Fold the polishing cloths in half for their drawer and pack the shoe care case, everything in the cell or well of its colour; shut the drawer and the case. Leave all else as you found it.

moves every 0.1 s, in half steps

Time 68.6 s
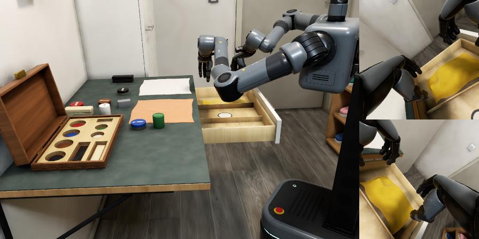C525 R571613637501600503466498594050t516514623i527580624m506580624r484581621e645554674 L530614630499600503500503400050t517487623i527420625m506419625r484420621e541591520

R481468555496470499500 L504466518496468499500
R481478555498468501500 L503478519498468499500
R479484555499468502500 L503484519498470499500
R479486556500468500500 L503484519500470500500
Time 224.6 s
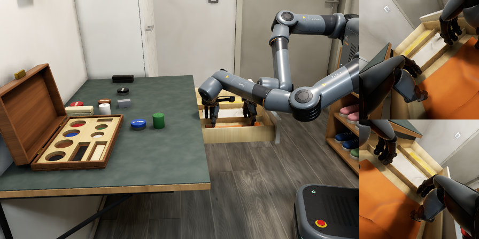C525 R572643563501600509487492599047t517515623i526578625m506578624r485578621e611548599 L531643562500600510489510401047t517485623i526422624m506421624r485421621e596595481

R503504503496500501500t501511499i500494499m500498500r500495500 L501506504496500501500t500496500i500504500m500505500r500505500
R501508504494500500500t500502500i500496500m500497500r500497500 L500506506494500500500t500496500i500504500m500504500r500504500
R503512505494500500500t500503500r500496500 L500510506494500500500m500502500
R503516505494500500500t499502501i500496500m500495500 L500514506494500500500t500497500
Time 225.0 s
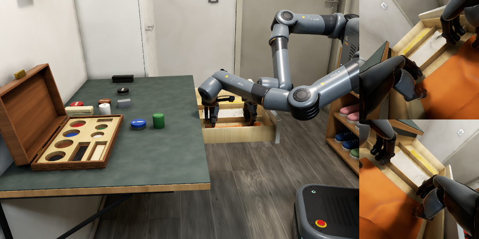C525 R572645564501600505487495599036t517521623i526573625m506574624r485572621e611548602 L531645563500600506489505401034t517480623i526429624m506429624r485429621e596595483

R503518503t500502500i500498500m500499500 L501516504i500501500m500501500
R502516501t501513497i499492498m500497499 L499516502t501491498i500504499m500503499
R502514501t500501500i500499500m500499500 L500516500t500499500i500499500m500500501
R502510501t500508498i500495499m500497499 L500512500t500494499i500503500m500502500
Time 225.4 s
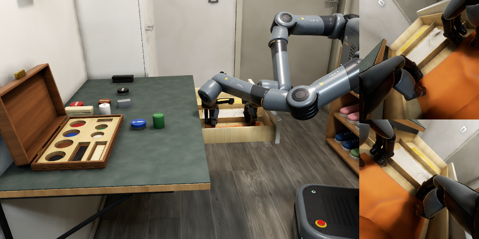C525 R572648564501600503487497599025t517528622i525568624m506571624r485571621e611550602 L531648563500600504489504401027t517475623i525432624m506431624r485429621e596596485

R500508500t499495502i500503501m500499501 L502508501t499503501i500498501m500499501
L502504501
R500502500 Lt500503501m500499500
Rt500496500
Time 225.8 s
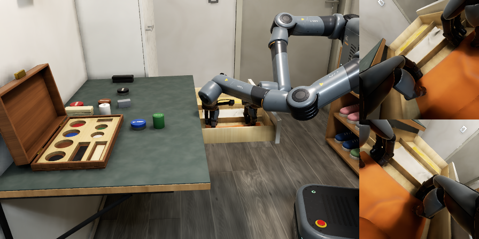C525 R572650564501600503487497599028t517526624i526570625m506570625r485571621e611551602 L531650563500600504489504401029t517476623i526430625m506430625r485429621e596596485

Rt500497500
Rt500496500 Lt500501500
Lt501492500i499506500m500507500r501506500
Lt502491500i499505500m500506500r501507500
Li499505500m500506500r501507500
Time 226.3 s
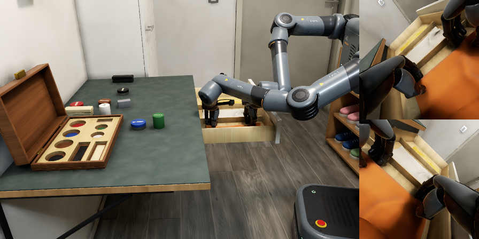C525 R573650564501600503487497599030t517524623i526570625m506570625r485571621e611551602 L531650563500600504489504401018t518470624i525435625m506435625r486435621e596596485

Li499506500m500505500
Rt501497501
hold
hold
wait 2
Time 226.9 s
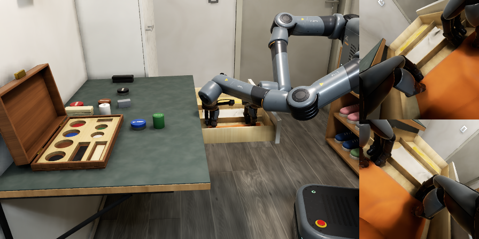C525 R573650564501600503487497599031t517523624i526570625m506570625r485571621e611551602 L531650563500600504489504401011t519468624i525440625m506440625r486437621e596596485

hold
Rt502510500i499495500m500494500r501493500
hold
Ri499495500m500493500
Ri499494500m500494500
